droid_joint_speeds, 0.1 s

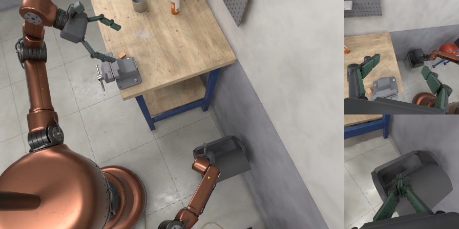R joints 69 20 -69 45 -116 42 -38, 771 17 569, 42 24 -88, 90 -23 37, 0. L joints 22 98 44 94 -73 97 -6, 478 437 1274, 68 -25 -69, -43 -90 -10, 121. Torso joints 272. Camera 521 -144 2000, 8 32 -95, 94 -34 -4

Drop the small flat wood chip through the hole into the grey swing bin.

[-0.14, 0.56, -0.05, 0.85, -0.09, 0.11, 0.45, 1.00, -0.19, 0.28, -0.43, -0.27, -0.06, -0.09, -0.59, 0.18, 0.000]
